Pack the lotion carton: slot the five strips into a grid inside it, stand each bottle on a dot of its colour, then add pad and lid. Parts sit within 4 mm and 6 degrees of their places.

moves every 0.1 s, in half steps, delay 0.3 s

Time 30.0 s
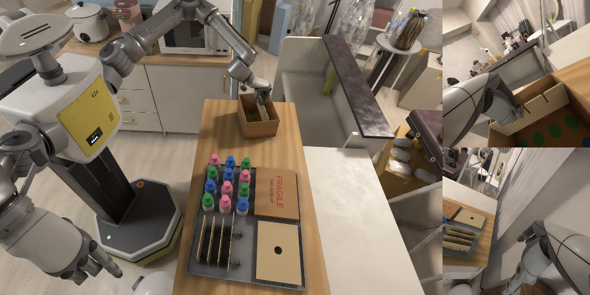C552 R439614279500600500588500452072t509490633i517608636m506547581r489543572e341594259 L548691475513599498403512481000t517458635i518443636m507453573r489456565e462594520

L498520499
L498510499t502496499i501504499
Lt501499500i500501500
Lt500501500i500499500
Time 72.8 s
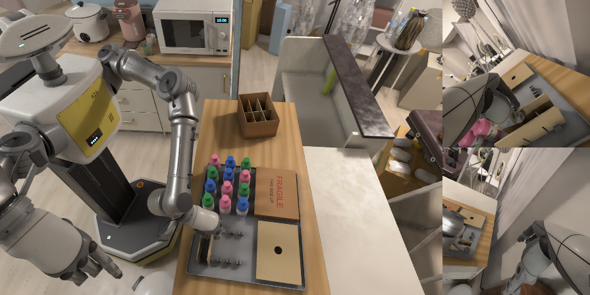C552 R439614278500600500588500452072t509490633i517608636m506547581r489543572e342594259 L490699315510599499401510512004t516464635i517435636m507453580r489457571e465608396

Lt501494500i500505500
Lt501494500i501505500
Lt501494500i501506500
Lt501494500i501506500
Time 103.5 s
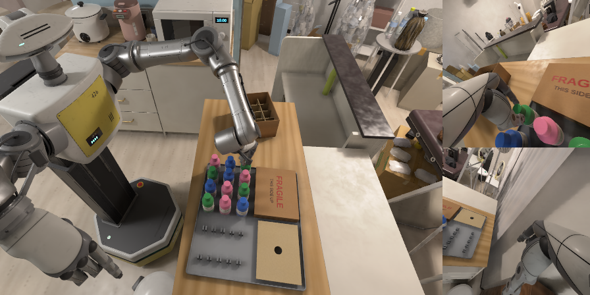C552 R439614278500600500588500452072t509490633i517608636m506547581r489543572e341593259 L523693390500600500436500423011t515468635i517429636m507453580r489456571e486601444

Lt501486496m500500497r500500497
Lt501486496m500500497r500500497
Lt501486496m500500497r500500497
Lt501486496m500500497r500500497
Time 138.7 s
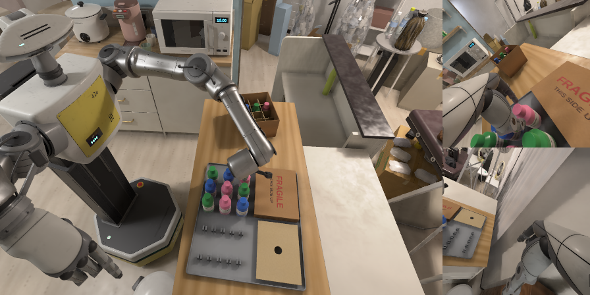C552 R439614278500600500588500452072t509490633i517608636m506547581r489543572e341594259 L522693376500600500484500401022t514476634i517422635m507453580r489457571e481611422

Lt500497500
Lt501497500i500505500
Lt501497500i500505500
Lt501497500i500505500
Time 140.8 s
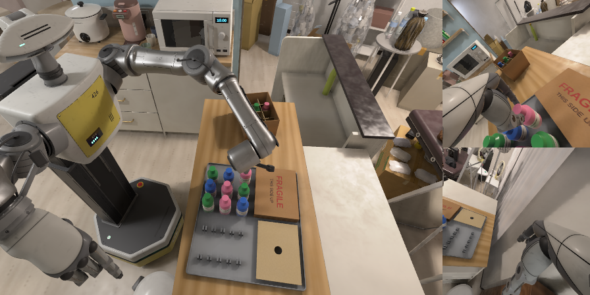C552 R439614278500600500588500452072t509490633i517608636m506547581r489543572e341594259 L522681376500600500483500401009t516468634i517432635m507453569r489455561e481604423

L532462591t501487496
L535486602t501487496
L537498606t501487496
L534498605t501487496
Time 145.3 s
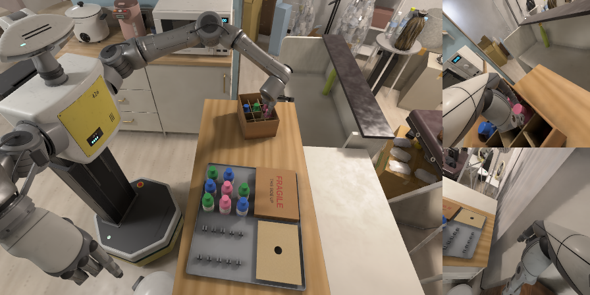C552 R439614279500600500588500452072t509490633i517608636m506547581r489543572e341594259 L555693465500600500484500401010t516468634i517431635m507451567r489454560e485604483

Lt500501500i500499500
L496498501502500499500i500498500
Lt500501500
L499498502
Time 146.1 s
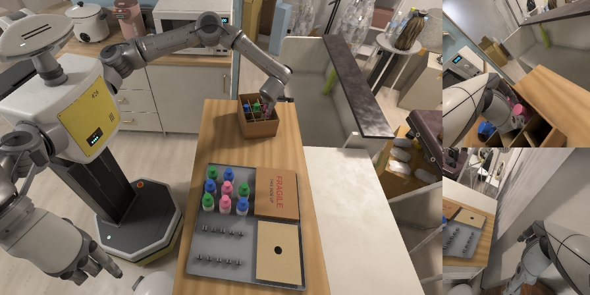C552 R439614278500600500588500452072t509490633i517608636m506547581r489543572e341594259 L555694465500600501484501401015t515471634i517428635m507451567r489454560e485605482

L498468499t500501500i500499500
L491442492t499504500i500495500m500501504r500501503
L484428480t499505500m500501506r500501506
L469448449i499496500m500500506r500501506
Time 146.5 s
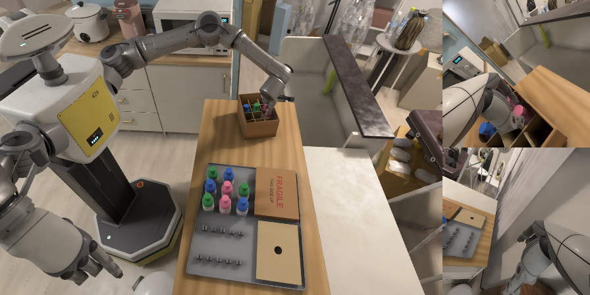C552 R439614279500600500588500452072t509490633i517608636m506547581r489543572e341594259 L555692465500600501484501401015t515471634i517428635m507451568r489454560e485604482

L452482420i499498500m500500507r500501506
L446500407m500500506r500501505
L446506405m500500502r500501504
L446508405499500502500m500500502
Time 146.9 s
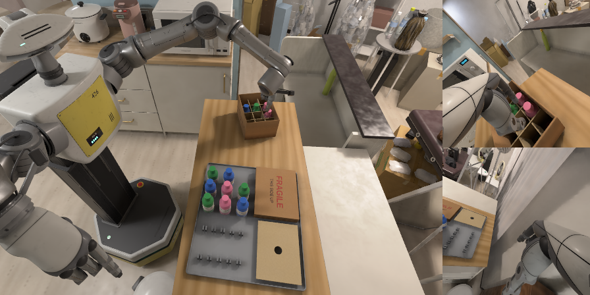C552 R439614279500600500588500452072t509490633i517608636m506547581r489543572e341594259 L550680457501600501483501401022t514476634i517423635m507452574r489455566e483597482

L444506406m500500502e510500439
L444504408e507498436
L444504408
L444506408
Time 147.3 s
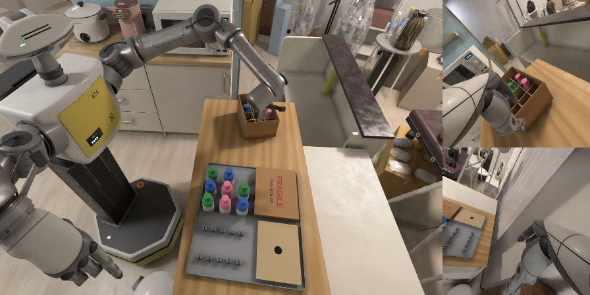C552 R439614278500600500588500452072t509490633i517608636m506547581r489543572e341594259 L540681438501600501483501401023t514476634i516422635m507452577r489456571e484595473

L446508407
L447506409
L445506410498498501500
L445504410
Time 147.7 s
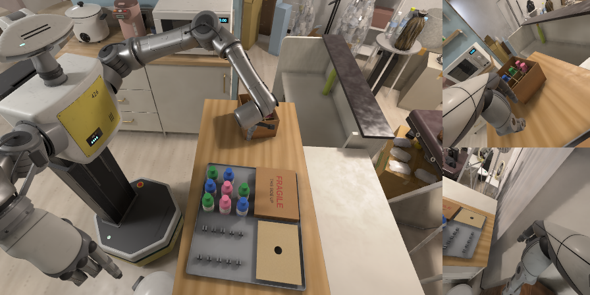C552 R439614278500600500588500452072t509490633i517608636m506547581r489543572e341594259 L526683415500600501483501401023t514476634i516422635m507452580r489456571e485595459

L445504410
L450504412
L455506423
L466504445e487510446
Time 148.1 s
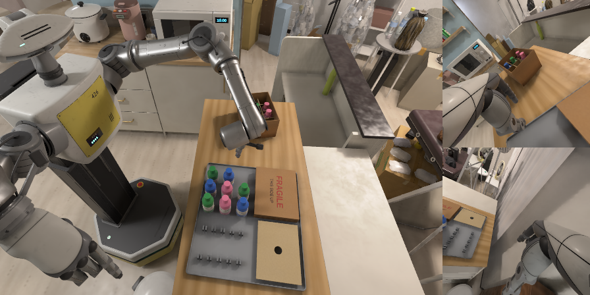C552 R439614278500600500588500452072t509490633i517608636m506547581r489543572e341594259 L514684394500600501484501401023t514476634i516422635m507452580r489456571e485597443

L478502467
L488498487
L496498499
hold
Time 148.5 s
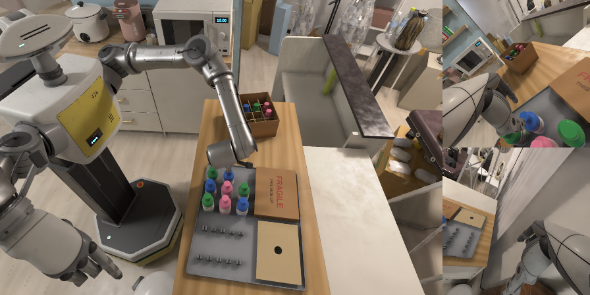C552 R439614278500600500588500452072t509490633i517608636m506547581r489543572e341594259 L506686379500600501485501401023t514476634i516422635m507452580r489456571e482600429

hold
hold
hold
L499504502
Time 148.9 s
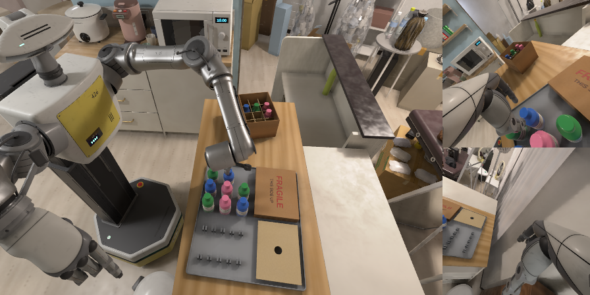C552 R439614279500600500588500452072t509490633i517608636m506547581r489543572e341594259 L505686378500600500484500401023t514476634i516422635m507452580r489456571e481600427

L499512502
L499524502
L501530504
L501526504
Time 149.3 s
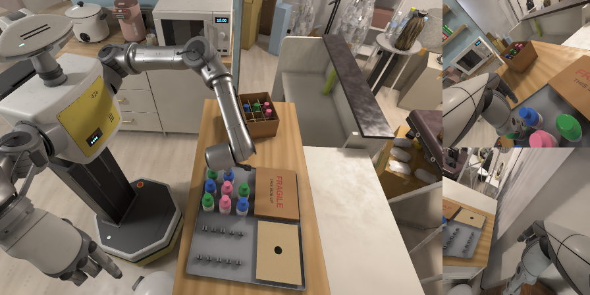C552 R439614278500600500588500452072t509490633i517608636m506547581r489543572e341594259 L505686378500600500484500401023t514476634i516422635m507452580r489456571e481601427

L499516502
L499506502
hold
hold
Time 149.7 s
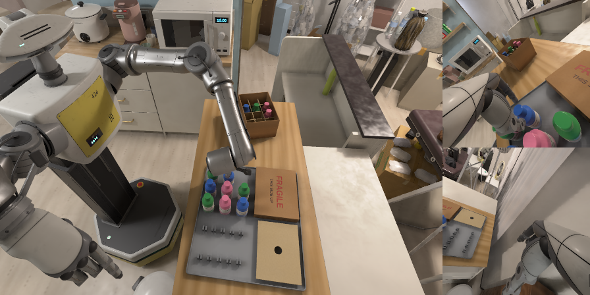C552 R439614278500600500588500452072t509490633i517608636m506547581r489543572e341594259 L505692378500600500484500401023t514476634i516422635m507452580r489456571e482605426

Lt500498500i500503500
Lt501496500i500505500
hold
Li500505500
Lt500497501i500505500
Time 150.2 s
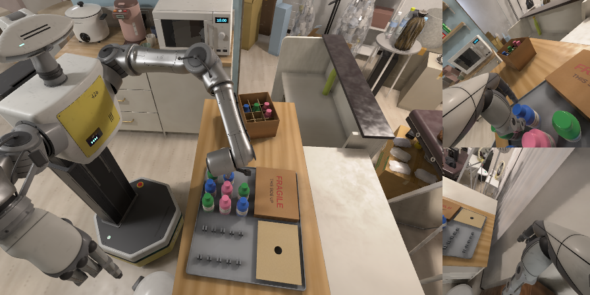C552 R439614278500600500588500452072t509490633i517608636m506547581r489543572e341594259 L505693378500600500484500401021t514476634i516423635m507452580r489456571e482605426

Li500505500
Lt500497500i500505500
Lt501495500i501505500
Lt501495500i500501500
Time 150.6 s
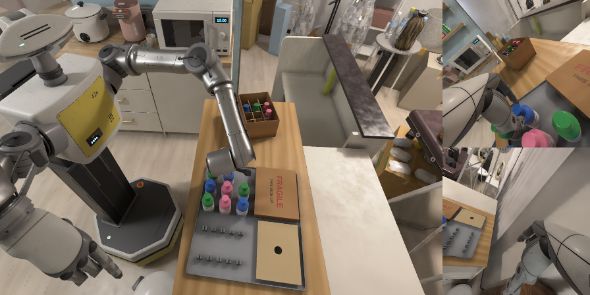C552 R439614278500600500588500452072t509490633i517608636m506547581r489543572e341594259 L505693378500600500484500401015t515472634i516429636m507452580r489456571e482605426

Lt501495499i501505499
Lt500490497i501511496m500501497r500500497
Lt501487496i502517495
Lt501487496i502515495m500500496r500500497
Lt501485496i502515496m500500497r500500497
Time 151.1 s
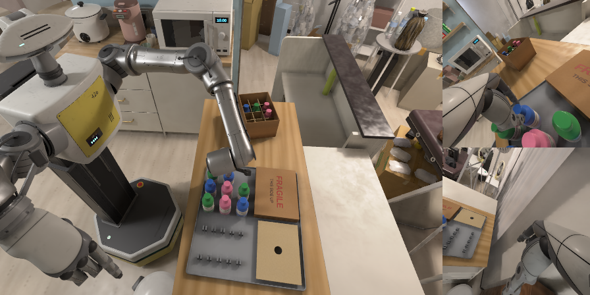C552 R439614278500600500588500452072t509490633i517608636m506547581r489543572e341594259 L505693378500600500484500401011t515469635i517430636m507452580r489456571e482605426

Lt501485496m500500497r500500497
Lt501485496m500500497r500500497
Lt501485496m500500497r500499497
L497492503t501485496m500500497r500499497
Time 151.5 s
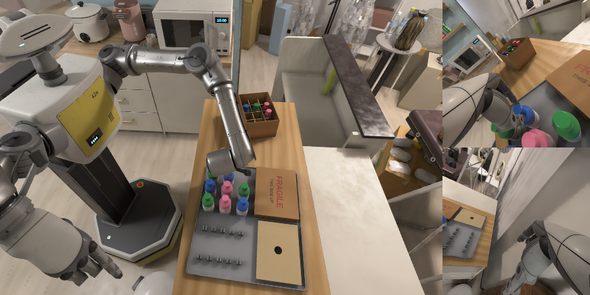C552 R439614278500600500588500452072t509490633i517608636m506547581r489543572e341594259 L505693378500600500484500401010t515469634i516433635m507453576r489456567e482605426

L497478503t501485496m500500497r500499497
L499450502t501485496m500500497r500499497
L499420502t501485496m500500497
L497400505t501485496m500499498r500499499
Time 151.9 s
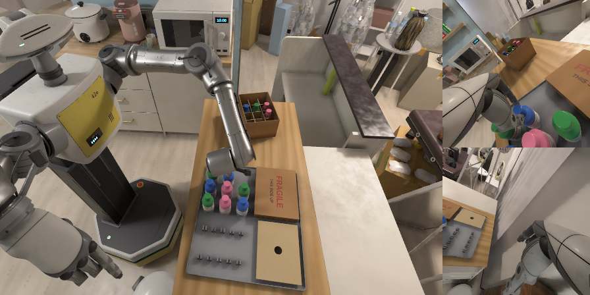C552 R439614278500600500588500452072t509490633i517608636m506547581r489543572e341594259 L505693378500600500484500401010t515469634i516433636m507453572r489455563e482605426

L498392509t501485496m500499498e480432510
L506402529t501485496e479426521
L515422560t501485496e488440547
L525450587t501485496e499460571
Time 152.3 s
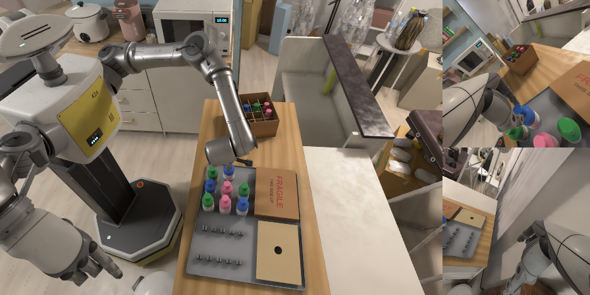C552 R439614278500600500588500452072t509490633i517608636m506547581r489543572e341594259 L505677378500600500484500401010t515469634i516433636m507452569r489454561e480596429

L530478604t501485496e507478581
L529494610t501485496e508488585
L529500610t501485496e503494584
L528500606t501485496e500496581
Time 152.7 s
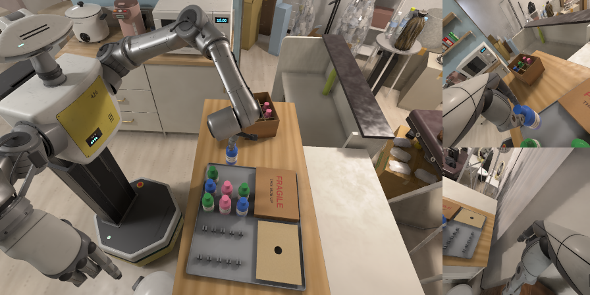C552 R439614278500600500588500452072t509490633i517608636m506547581r489543572e341594259 L509661389500600500484500401010t515469634i516433636m508452568r489454561e478582440

L526500607t501485496e496496582
L527500609500500500500t501485496e494500581
L529500610t501485496e489502578
L529500610t501485496e486502575
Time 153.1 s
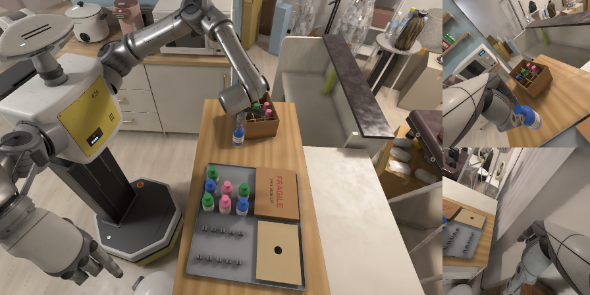C552 R439614278500600500588500452072t509490633i517608636m506547581r489543572e341594259 L516660413500600500484500401010t515469634i516433636m508452568r489454561e479579460

L529498608t501485496e485504571
L528498606t501485496e483506565
L527500601t501485496e485514565
L521500581t501485496e488516551
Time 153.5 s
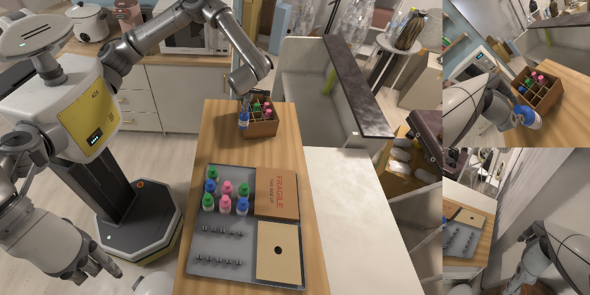C552 R439614279500600500588500452072t509490633i517608636m506547581r489543572e341594259 L523661436500600499484499401010t515469634i516433636m508452568r489454561e476578479

L514500556t501485496
L507498531t501485496
Lt501485496
Lt501485496
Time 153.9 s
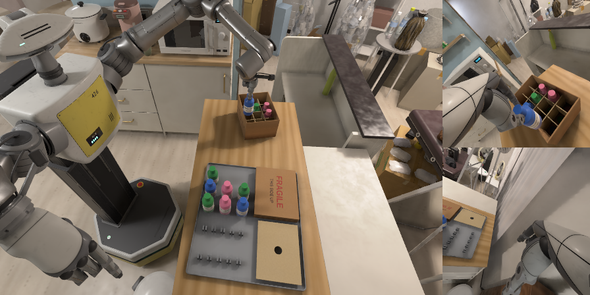C552 R439614279500600500588500452072t509490633i517608636m506547581r489543572e341594259 L529661457500600499484499401010t515469634i516433636m508452568r489454561e472580493

Lt501485496
Lt501485496
L498504507t501485496
L497512511502500499500t501485496
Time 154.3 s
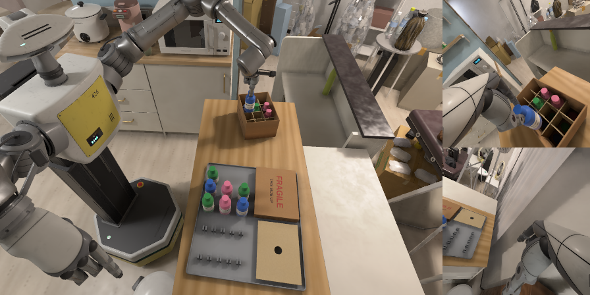C552 R439614278500600500588500452072t509490633i517608636m506547581r489543572e341594259 L530661461500600499484499401010t515469634i516433636m508452568r489454561e471581496

L497530511t501485496
L498548507t501485496i503515495
L499558504t501485496
L499554502t501485496
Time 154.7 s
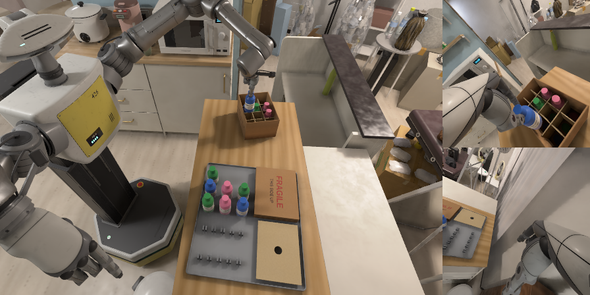C552 R439614279500600500588500452072t509490633i517608636m506547581r489543572e341594259 L530663462500600500484500401010t515469634i516433636m508452568r489454561e471581496

L496556501t501485496
L496568501t501485496
L496570501t501485496
L499560502t501485496
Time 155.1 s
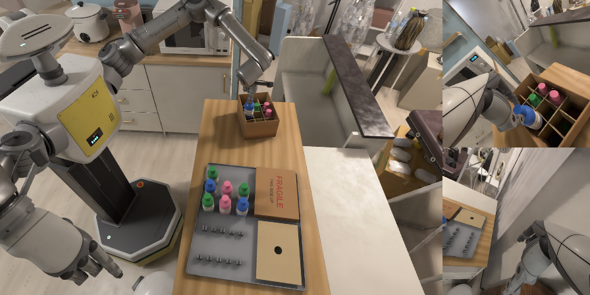C552 R439614279500600500588500452072t509490633i517608636m506547581r489543572e341594259 L530673463500600501484501401010t515469634i517433636m507452568r489454561e474587495

L499542502t501485496
L498526501t501485496
L496514501t500492498i500507498
Lt500499500i500501500
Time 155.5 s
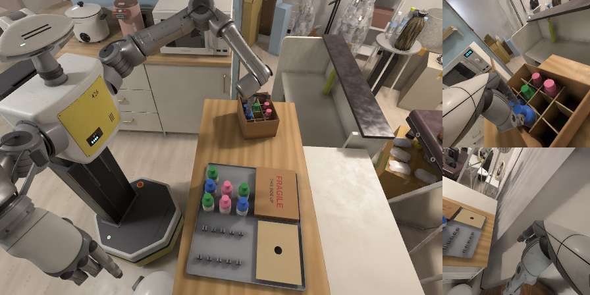C552 R439614279500600500588500452072t509490633i517608636m506547581r489543572e341594259 L530689463500600501484501401010t515469634i518433636m507452568r489454561e478594493

Lt500501500i500499500
L499500502t500501500
Lt500501500i500499500
Lt500501500
